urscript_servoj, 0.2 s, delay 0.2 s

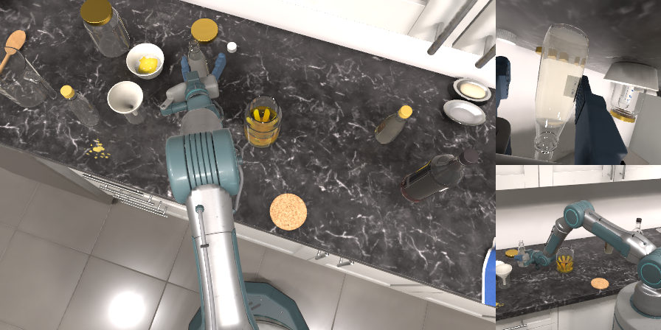R joints 17 71 80 -10 -42 8, 846 -223 64, 92 -17 -35, 20 98 5, 90. Torso joints 355. Camera 226 -96 1040, 26 -14 -95, -45 -89 1
servoj([0.2995, 1.2431, 1.4004, -0.1685, -0.7245, 0.1356])
rq_move(0)
set_torso([0.355])

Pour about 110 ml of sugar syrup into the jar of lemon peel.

servoj([0.3010, 1.2435, 1.3973, -0.1719, -0.7199, 0.1390])
rq_move(113)
